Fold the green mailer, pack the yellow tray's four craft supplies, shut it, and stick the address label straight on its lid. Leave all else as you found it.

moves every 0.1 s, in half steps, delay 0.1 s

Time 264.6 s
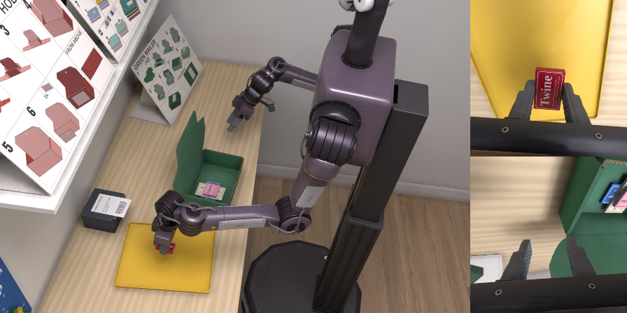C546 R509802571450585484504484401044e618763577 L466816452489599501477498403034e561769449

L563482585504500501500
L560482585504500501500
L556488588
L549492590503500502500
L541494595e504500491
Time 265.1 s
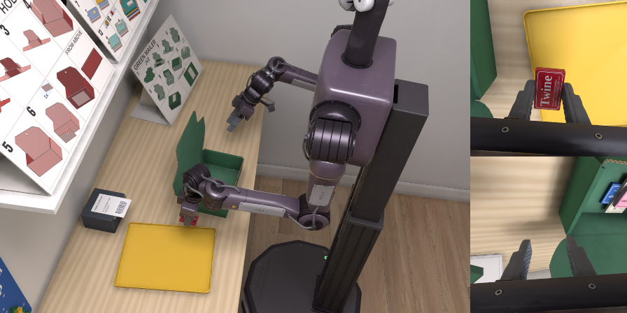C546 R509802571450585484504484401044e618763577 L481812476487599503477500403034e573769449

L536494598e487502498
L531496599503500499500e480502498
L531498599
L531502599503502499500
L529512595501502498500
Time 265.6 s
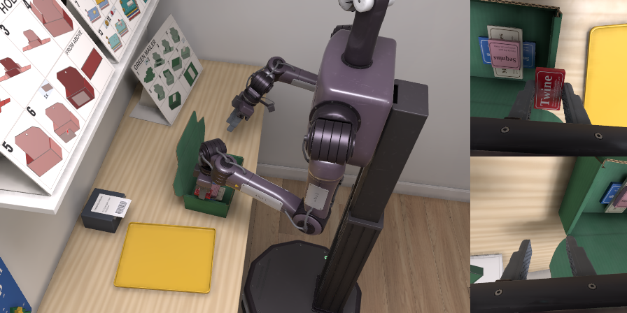C546 R509802571450585484504484401044e617764577 L491812504487599505477502403034e566770448

L521542571496500488500
L512572542493500478500
L506578519495500482500
L504568501497500491514
L505540493498500496512
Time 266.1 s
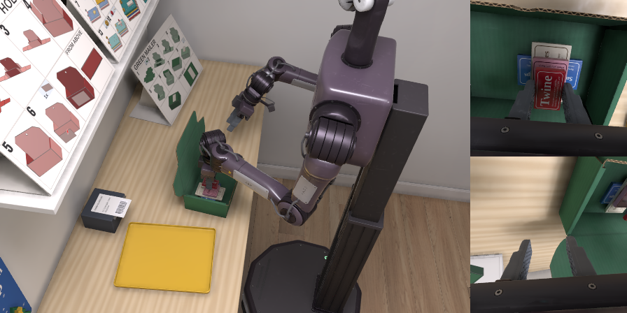C546 R509802571450585484504484401044e618764577 L495827518499600500477500403034e558769455

L503512495
hold
hold
hold
hold
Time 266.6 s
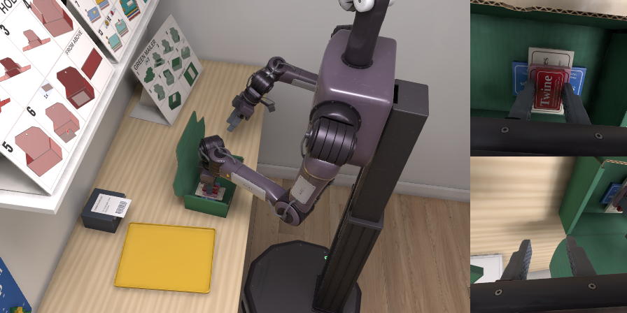C546 R509802571450585484504484401044e618764577 L495830518500600500477500403037e557769454

hold
L501492496502500501500
L502454497505500511500
L502416494510502521500
L497410473515506525500
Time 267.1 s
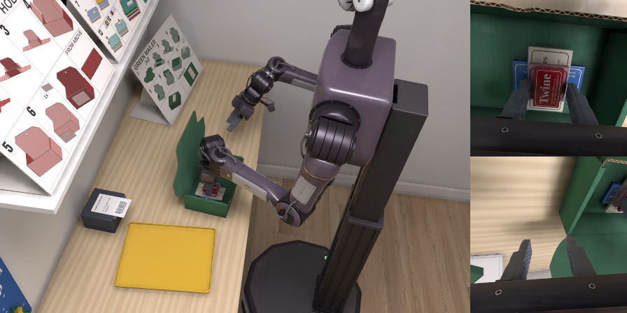C546 R509802571450585484504484401044e618764577 L495824518495600502477501403046e561769451

L489424449517508524500
L484448425519512525500
L481468409520516524503
L477476404518518523500e575490479
L476476405518518523500e569490514
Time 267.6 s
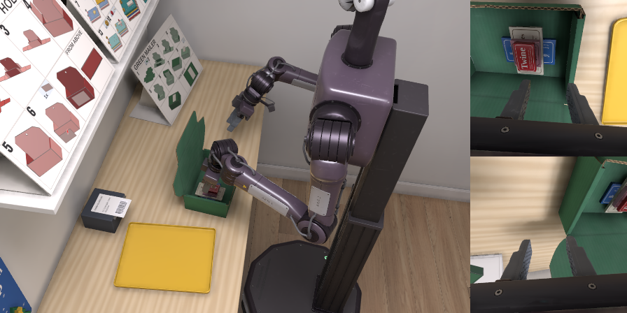C546 R509802571450585484504484401044e618764577 L491809503475595519467510406046e575769440

L475474402518518523500e554492552
L481476404517516521503
L491486440509510511495
L498496479502504504500
hold
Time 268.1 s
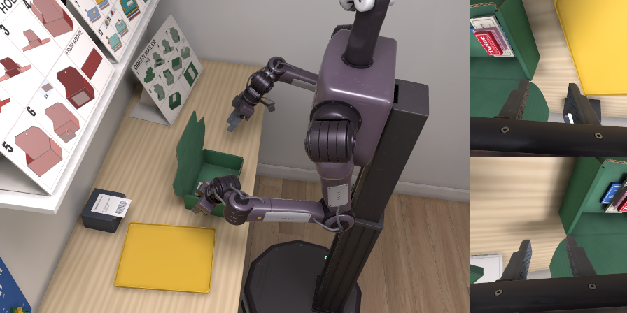C546 R509802571450585484504484401044e617763577 L486803479463585538451516415049e586767449

L501498498500498500505
hold
L503498499500500500500
hold
L501500498
hold
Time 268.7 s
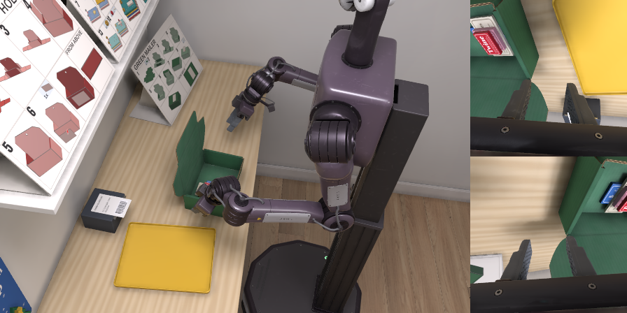C546 R509802571450585484504484401044e618763577 L486803479463585537451516414044e586767449

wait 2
R501494498 L503494499
R501480498e499482504 L503480499e497482505
R503464499e499464504 L501464498e498464503
R503456499e499456502 L501456498e496458502
R503458499e497460501 L502458497e497460501
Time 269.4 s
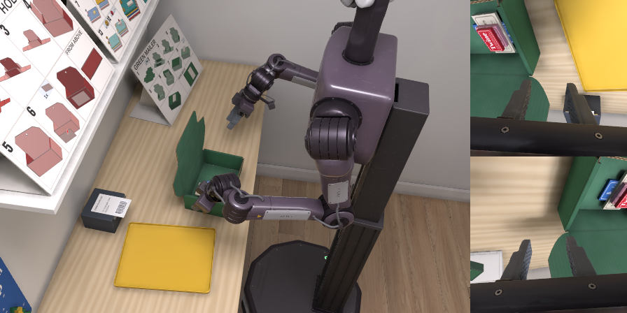C546 R509798571450585484504484401044e617760578 L486799480463585537451516414044e586764450

R501466498e498462499 L501466498e501462496
R501482498e498478499 L501482498e501478496
hold
hold
hold
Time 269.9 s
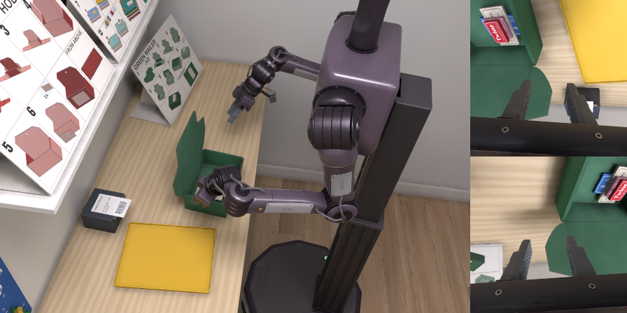C546 R509791571450585484504484401044e618752577 L486792479463585537451516414044e586756449

hold
R494502505498492499500 L492504497501508498500e466506500
R486508513494484498500e465496537 L482508495505516496500e436512477
R480512515492480497500e461488553 L476510493506518495500e424508406
R479510512494476498500e459480562 L480508494505522493500e421494365
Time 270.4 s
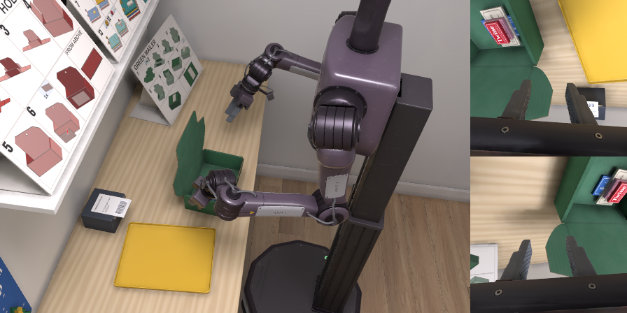C546 R507793574453585476513481403044e612751584 L482793479468585543444519420044e575758441

R477500506496470499500e454470573 L485504497503532495500e418482387
R477494501497464501500e448462576 L484496506503536499500e417476420
R477490501501462503500e447460570 L482490512501538503500e416472435
R478490500501462503500e446458560 L483488515501538503500e417468445
R478488497501462503500e442458552 L483486515501538503500e420462454
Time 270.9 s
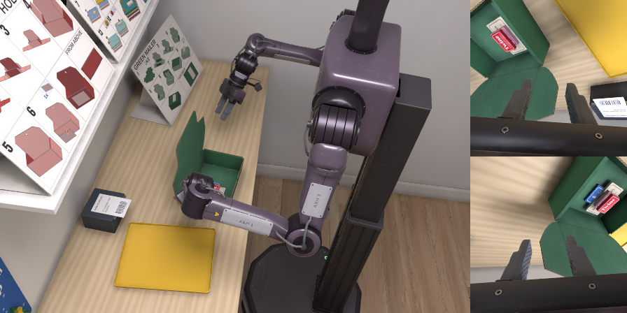C546 R500792574461584463541479411044e602744600 L477793481483584551423521440044e558753420

R476486496502462504500e441458542 L481486514502538504500e422460465
R478486497502462504500e439458535 L480486511502538504500e423458474
R480484498502462504500e438458530 L483486510499538504500e425456482
R480484498502462504500e435458523 L483488510499538504500e426454487
R480486498501464503500e434458515 L482488512502538504500e427452496
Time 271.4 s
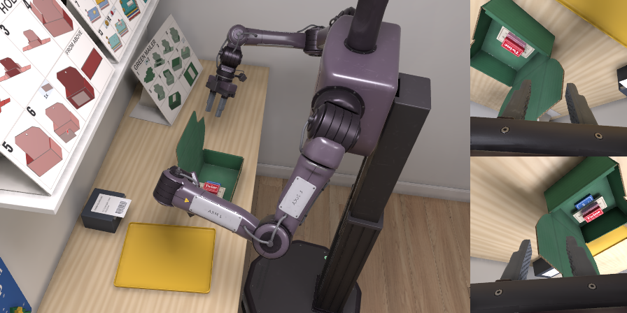C546 R493789574476584451573483434044e583730612 L471790485501584554405518475044e534740410

R478488497501464503500e431458508 L482486512502538504500e427448503
R478488497502462504500e430458503 L482486512499536504500e430446510
R480486498502462504500e429456497 L483486510499536504500e433446516
R480486498502462504500e428454491 L483486510501538503500e434442525
R481486499502462504500e425452485 L484486509502538504500e435440530
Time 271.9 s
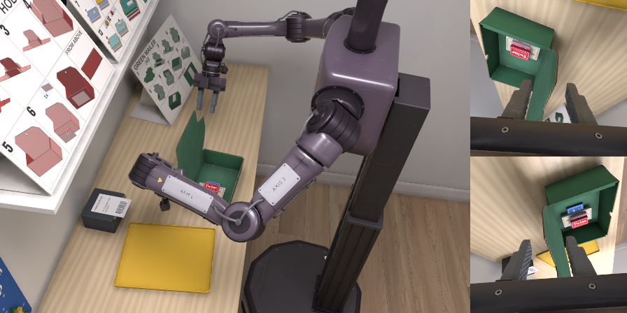C546 R487786574490584447591486461044e569720614 L466787488516584552401515506044e519728411

R487488498501470503500e439460482 L487488505499530504500e451452529
R494492498502486501500 Le472474519
hold
L507498500502500501500
L504498501
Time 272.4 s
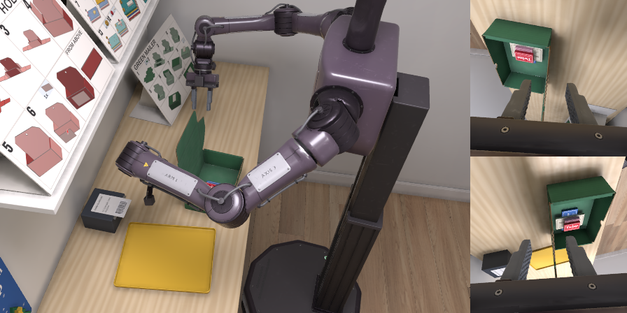C546 R484785574498584446596487477044e558713612 L464785489523584549404513523044e509718415

hold
R500514490500500500491 L504512508500500500491
R501544471e485502490 L513540524e490498515
R504562459500500500486e485504487 L520558534500500500486e489494516
R502556462e485512483 L520552531e492496519
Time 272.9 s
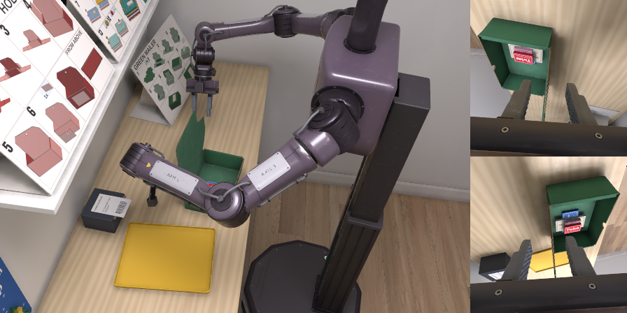C546 R484791570498584447596487477035e557713611 L465791493523584549404513524042e509719416

R502538472 L517536521e493502517
R505516486 L510516510
L504502501
R503498499
R503498499499500502470 L504498498500500500470
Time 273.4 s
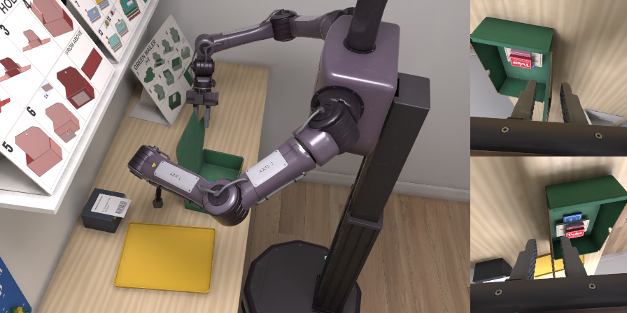C546 R484798565498584446596487477030e555715608 L468798497523584549404512523030e508719418

hold
hold
hold
hold
hold
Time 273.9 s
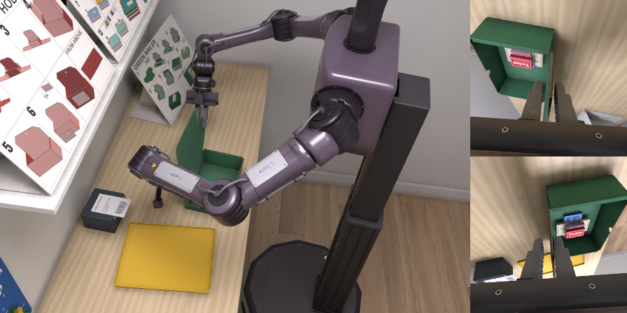C546 R484798565498584446597488477006e556716609 L468798497523584549404513523007e508719418

hold
hold
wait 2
R509498497503514502500 L508498498498484503500
R516498494507530505500 L515498496498468506500
R520496492505536506500 L521498498497464508500
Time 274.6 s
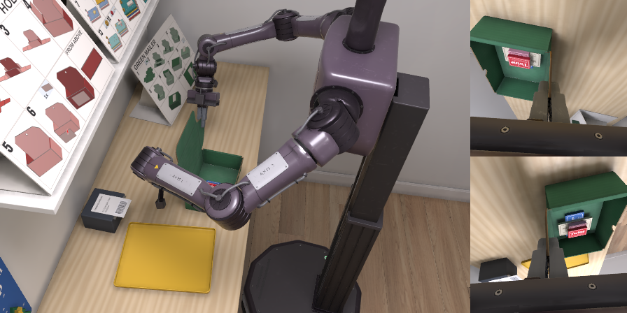C546 R485798565491585448594490466002e562717612 L469798496515585550401510512002e512720412

R520496492504538505500 L520498499498464506500
R514496490504538505500 L517500500498464506500
R511498491504536505500 L514500500498462506500
R512498489504536505500 L516500501499462504500
R514498487502538504500 L516500501499464504500
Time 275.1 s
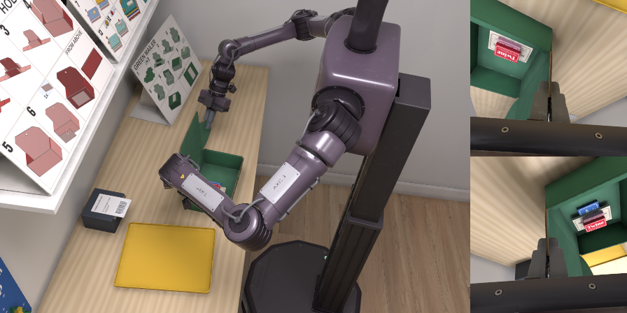C546 R489797562470586459577496436002e578720618 L473798496492586551403505477002e522722401

R514500487502538504500 L518500503499464504500
R514498487502536504500 L518502503499464504500
R511500488502536504500 L517502504499464504500
R508500489501536506500 L517502504501464503500
R508500489501536506500 L515502506502464504500
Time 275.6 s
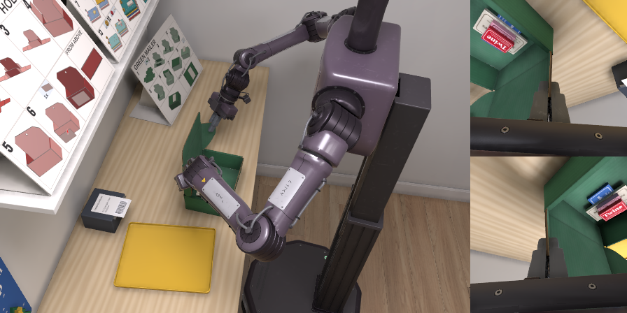C546 R492798560455585474549500413002e586722619 L477798497472585544416501445002e529725397

R508500489501536506500 L515502506501464506500
R511502488500536507500 L514502507501464506500e510516507
R512502486500536507500 L514504507503464507500
R510502485500534507500e505518489 L516504509504464508500
R510502485500534507500e501518488 L516504509504466508500
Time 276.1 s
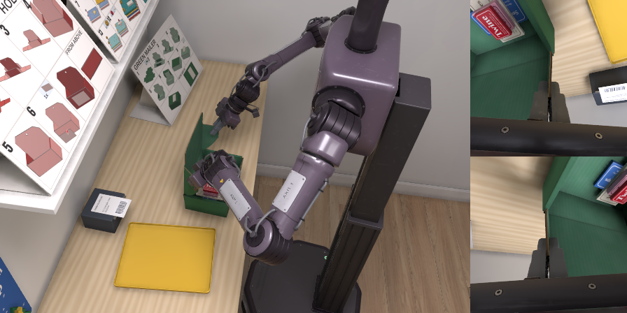C546 R494798557444582491520502402002e590725617 L480798498454582534438498421002e532728398

R510502485499534509500 L515504510504468508500
R511504484499534512500 L515506510506468509500
R510506482500532514500 L518506510508468513500
R510508482499530516500 L519508511510468514500e459506542
R511508484499528519500e448508483 L518510510510472517500e443502558
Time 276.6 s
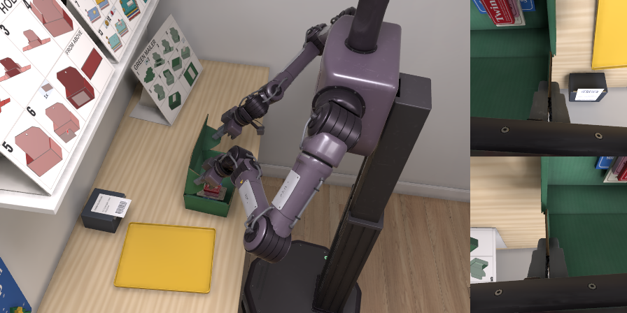C546 R497799553435575512483501401002e588731612 L484799501436575519471499404002e529733405

R513510485500524522500 L518514510511476520500e436500575
R513512485500520524500 L518516505511480522500e442504591
R516514487500516524500 L519516504511482522500e463516599
R517514490501510523500 L518516505511490520500e521546561
R514512490504504522500 L518516505508496520500e589576506
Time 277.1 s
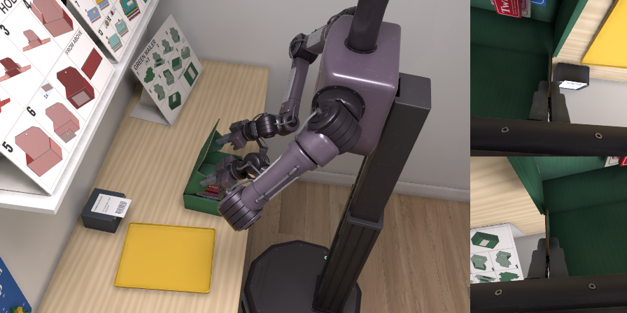C546 R500803551423558526464495407002e573737602 L488803502419558512489506401002e519738428

R514512490504502519500e511532466 L518514498506498519500e616574476
R514514490505500521500e528536466 L516516494505500521500e599550481
R514520490506500526500e549544458 L515520496506500526500e587540497
R513524492509500533500e568550445 L515524496509500533500e589538513
R515526493509498536500e573548436 L517528497508500535500e587532526
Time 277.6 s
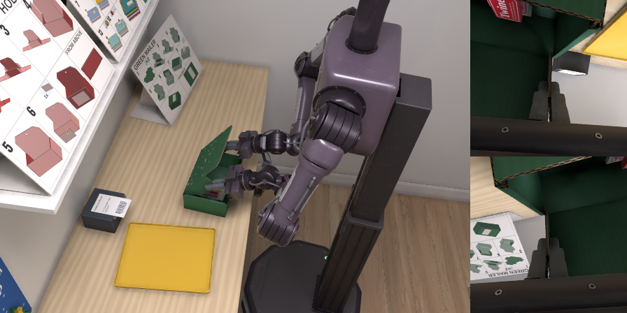C546 R503807549413538530464490407002e579746593 L491807501409539513490510401002e542751426

R515522493508498530500e561536440 L517524497506500531500e573524531
R511512495506500516500e533520462 L513514499503500517500e541514521
L504506501
hold
hold
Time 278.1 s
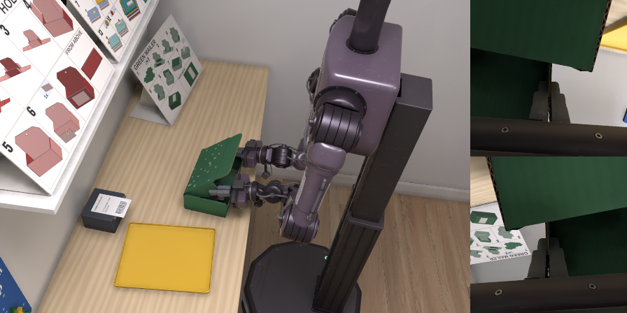C546 R506811549407521531466489407002e592754581 L494811500403521514488512401002e556756431

L500500500500500500500
hold
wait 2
L501498498
hold
hold
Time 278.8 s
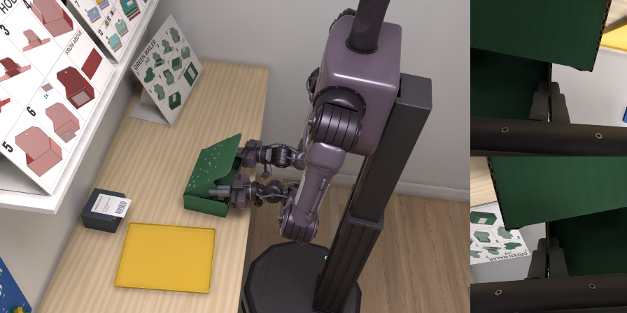C546 R506811548407521531467489406002e592754581 L494811500403521514488512401002e556756430

hold
L503500499502500501514
hold
hold
L502498501500500500500
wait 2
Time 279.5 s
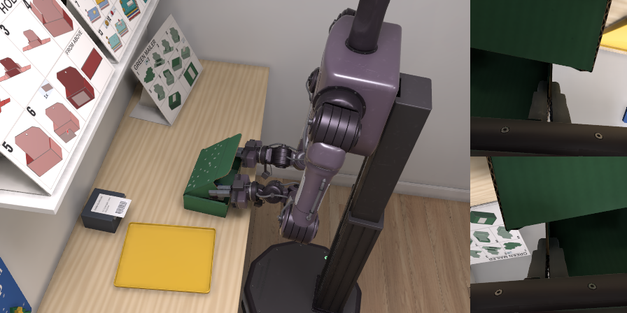C546 R506811548407521531467489406002e592754581 L494811500403521514488512401011e557756431

L504498498
L528494491497504501500e524500483
L561490482493508503503e551496465
L572484474491514506500e556490451
L562480470492520511503e545484442
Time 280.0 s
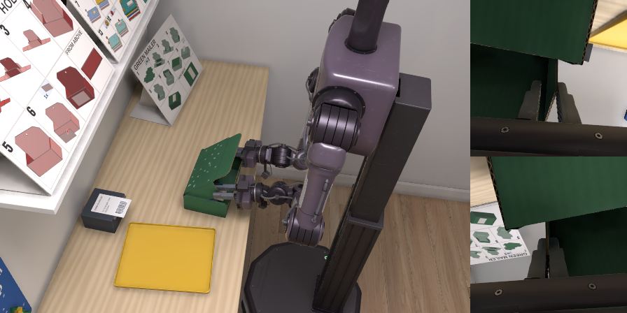C546 R506811548407521530467489406002e592754582 L500810498404521517485509402019e562756427

L535480471494526515500e526478438
L508484474495530518500e509474441
L494486477496530519500e502472445
L494486477498532520505e498472450
L498484479498532520500e488472455
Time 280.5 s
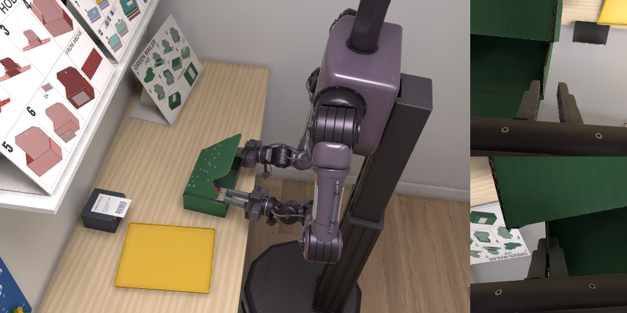C546 R506811548407521531466489406002e592754581 L508805491409508541459499409027e568748408

L500484478495532521503
L500484478495532521500
L500484478496532519500
L499484480496532519500
L498484482495532521503
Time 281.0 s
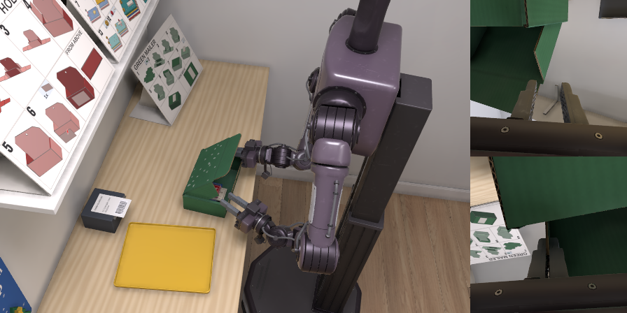C546 R506811548407521531466489406002e592754581 L507800485426494567435486426030e560741398

L497486486496530519500
L497486493496530519500
L497486501496532519500
L495484507495532521500
L495486511495532521500
